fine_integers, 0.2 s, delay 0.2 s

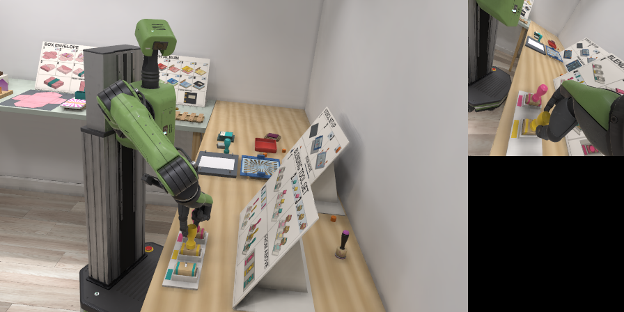R 484 -424 97, -3 0 -100, 4 100 0, 19, tips 16 23 124, 15 69 125, 7 45 70, -11 42 62. Base. Camera 902 -1198 675, -35 85 -39, 90 42 10
48443,-42438,9735,-684,-31147,12,1920,1636,2289,12403,1524,6949,12508,661,4470,6964,-1069,4178,6162,0,0,0

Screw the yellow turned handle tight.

48411,-42428,9753,-689,-31149,12,495,-178,3372,12415,3143,5960,12441,656,4467,6971,-1069,4176,6172,6,0,-2
